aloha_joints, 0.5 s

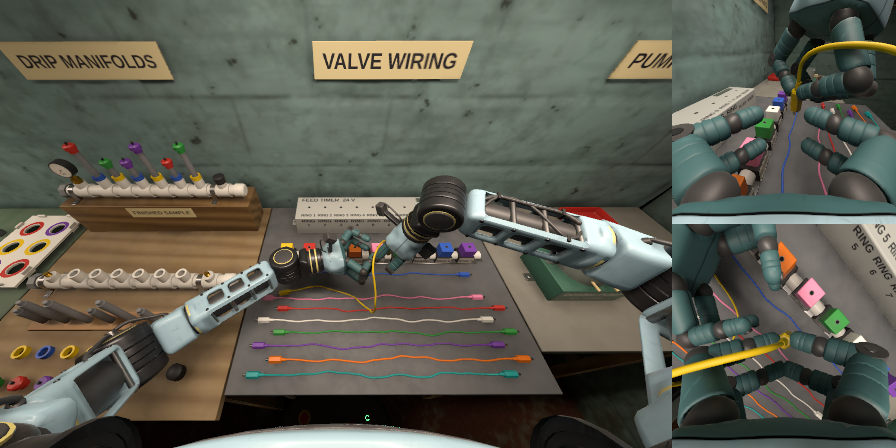R joints 74 53 -79 124 73 -82 115, 429 -133 135, 20 15 -97, 71 -71 4, 6, tips 19 -10 106, 19 12 108, -19 5 111, -19 -5 111. L joints 29 28 -59 94 135 -28 -7, 448 -99 129, 19 -98 0, -98 -19 0, 35, tips 19 25 110, 19 -26 110, -19 -26 110, -19 25 110. Torso joints 694. Base. Head 0 49. Camera 132 -1 592, 66 0 -75, 0 -100 0
[0.498, 0.495, -1.027, 1.641, 2.364, -0.481, -0.131, 0.31, 0.019, 0.025, 0.110, 0.019, -0.026, 0.110, -0.019, -0.026, 0.110, -0.019, 0.025, 0.110, 1.283, 0.933, -1.376, 2.170, 1.267, -1.423, 2.000, 0.05, 0.019, -0.010, 0.106, 0.019, 0.012, 0.108, -0.019, 0.005, 0.111, -0.019, -0.005, 0.111, 0.694, 0.000, 0.000, 0.000, -0.001, 0.850]

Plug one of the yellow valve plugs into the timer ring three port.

[0.782, 0.833, -1.194, 1.865, 2.262, -0.463, 0.234, 0.31, 0.019, 0.025, 0.110, 0.019, -0.026, 0.110, -0.019, -0.025, 0.109, -0.019, 0.025, 0.109, 1.396, 0.691, -1.344, 2.005, 1.308, -1.528, 2.261, 0.00, 0.019, -0.004, 0.103, 0.019, 0.000, 0.099, -0.019, -0.012, 0.097, -0.019, 0.012, 0.097, 0.694, 0.000, 0.000, 0.000, -0.002, 0.850]
